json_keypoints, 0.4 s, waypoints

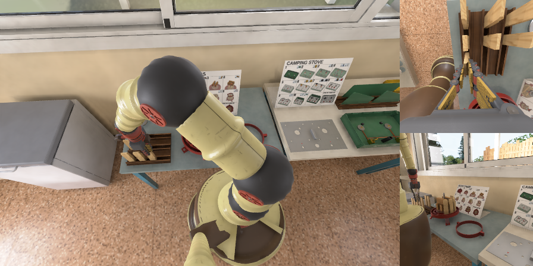R 431 302 911, 0 0 -100, 95 -32 0, 10. Base. Camera 36 171 1706, 44 -18 -88, -38 -93 0
{"arm": {"points": [431.8, 301.5, 1030.7, 417.1, 306.3, 910.7, 445.7, 296.8, 910.6]}, "base": [0.0, 0.0, 0.000]}

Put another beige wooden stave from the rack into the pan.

{"arm": {"points": [442.9, 281.2, 1102.0, 433.2, 284.1, 982.0, 452.6, 278.4, 982.0]}, "base": [0.0, -0.1, 0.000]}
